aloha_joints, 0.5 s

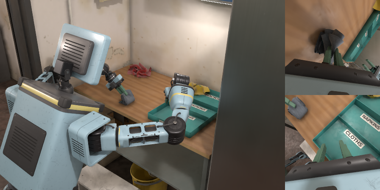R joints 121 50 -73 85 -78 76 -20, 629 -253 138, 31 47 -83, 82 -57 -1, 43. L joints 118 38 -86 86 -75 55 65, 631 100 57, 25 -61 -75, 29 -70 66, 10. Torso joints 369. Base. Camera -620 -1073 969, 68 56 -47, 63 -77 0
[2.068, 0.663, -1.496, 1.499, -1.313, 0.964, 1.142, 0.09, 2.110, 0.879, -1.267, 1.476, -1.370, 1.330, -0.357, 0.39, 0.369, 0.000, 0.000, 0.000]

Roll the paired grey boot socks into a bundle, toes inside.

[1.969, 0.738, -1.452, 1.536, -1.258, 0.869, 1.083, 0.05, 2.110, 0.878, -1.267, 1.475, -1.370, 1.330, -0.357, 0.39, 0.369, 0.000, 0.000, 0.000]
